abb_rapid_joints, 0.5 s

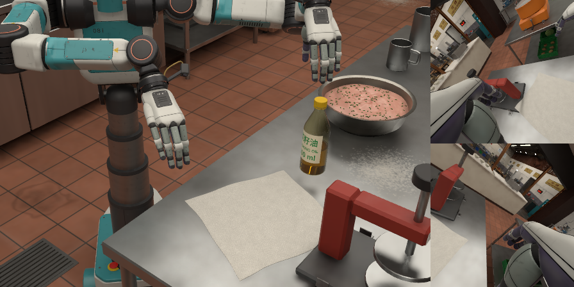R joints 98 7 -90 87 51 -71 68, 593 148 240, 18 4 -98, 94 30 18, 93, tips 15 -10 122, 21 103 119, 4 105 123, -13 105 119, -28 102 98. L joints 29 81 11 104 82 -92 13, 434 481 349, 0 0 -100, -100 0 0, 93, tips 15 10 122, 21 -103 119, 4 -105 123, -13 -106 119, -28 -101 98. Torso joints 425. Camera 1591 122 914, -83 9 -55, 11 99 1
T_ROB_R: MoveAbsJ [97.6,7.5,-89.5,86.9,51.1,-71.4,68.4], vmax, fine, tool0;
T_ROB_R: g_MoveTo 93.1;
T_ROB_R: Set_thumb [14.9,-9.8,122.0];
T_ROB_R: Set_index [21.3,103.5,119.0];
T_ROB_R: Set_middle [4.0,105.1,122.9];
T_ROB_R: Set_ring [-12.5,105.5,119.4];
T_ROB_R: Set_little [-28.4,101.6,98.4];
T_ROB_L: MoveAbsJ [29.4,81.4,10.9,104.5,81.9,-92.5,12.7], vmax, fine, tool0;
T_ROB_L: g_MoveTo 93.1;
T_ROB_L: Set_thumb [15.0,9.7,122.0];
T_ROB_L: Set_index [21.3,-103.4,119.1];
T_ROB_L: Set_middle [4.0,-104.9,122.9];
T_ROB_L: Set_ring [-12.6,-105.6,119.4];
T_ROB_L: Set_little [-28.4,-101.5,98.4];
Set_torso [424.5];

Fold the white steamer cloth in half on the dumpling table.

T_ROB_R: MoveAbsJ [96.8,7.1,-89.3,84.6,60.4,-74.7,70.8], vmax, fine, tool0;
T_ROB_R: Set_thumb [14.8,-9.7,122.0];
T_ROB_R: Set_index [21.3,103.4,119.1];
T_ROB_R: Set_middle [3.9,105.1,122.9];
T_ROB_R: Set_ring [-12.6,105.3,119.5];
T_ROB_R: Set_little [-28.4,101.5,98.4];
T_ROB_L: MoveAbsJ [27.3,79.8,13.4,105.1,80.6,-93.4,12.4], vmax, fine, tool0;
Set_torso [430.8];
